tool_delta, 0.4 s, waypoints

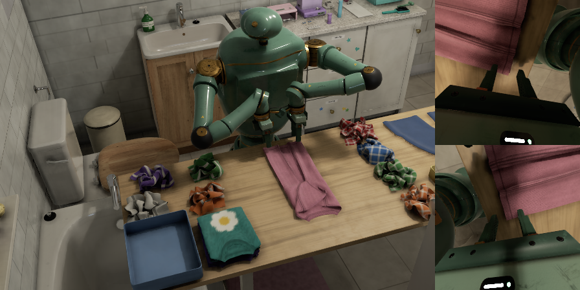R 129 1196 1531, 14 99 -10, 21 -13 -97, 42. L 258 1198 1563, 1 99 -12, -22 12 97, 42. Base. Camera 1243, -4 62 79, 100 7 0

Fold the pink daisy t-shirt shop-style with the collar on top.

R497499530501499499500 L502503527500499501500
